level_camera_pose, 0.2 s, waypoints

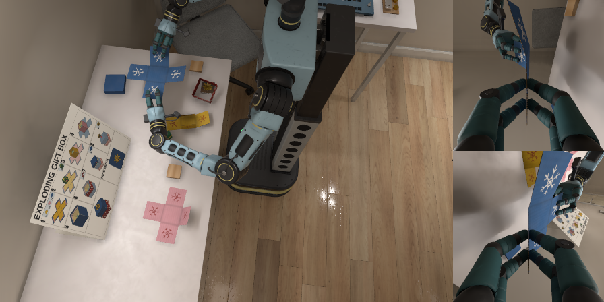R -247 1144 880, -37 61 -70, -6 -77 -64, 0, tips 19 -5 130, 19 6 130, -19 6 130, -19 -5 130. L -264 1174 708, -20 1 98, 0 100 -1, 0, tips 19 3 130, 19 -9 130, -19 -8 129, -19 3 129. Base. Camera 2118, 2 93 37, 100 -2 0
R438786470463561430494423436000t500500500i500500500m500500500r500500500 L434793427480501598500600499000t500500500i500500500m500500500r500500500 B500500500

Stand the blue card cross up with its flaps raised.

Rt500512494i500478486m500478487r500522486 L434792427480512597498599487000t500487493i500520489m500518491r500483490
